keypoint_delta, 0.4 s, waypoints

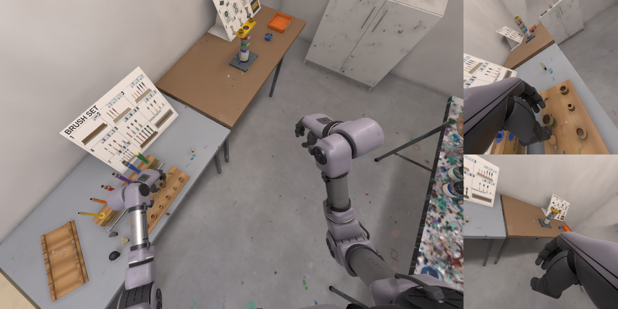R 237 565 288, -1 100 0, -24 0 97, 24, tips 15 27 124, 22 66 125, 5 66 125, -11 40 66, -27 38 60. L -327 845 202, 0 100 0, -29 0 -96, 34, tips 15 -22 124, 23 -72 125, 5 -71 125, -11 -40 66, -27 -38 59. Base. Head -14 68. Camera 1685, 0 93 38, 100 0 0

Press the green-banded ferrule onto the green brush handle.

R500500500501500496499500504t500499500i500500500m500501500r500500500l500500499 L500516500499501496502501504t500501500i500499501m500500500r500500500l500500500
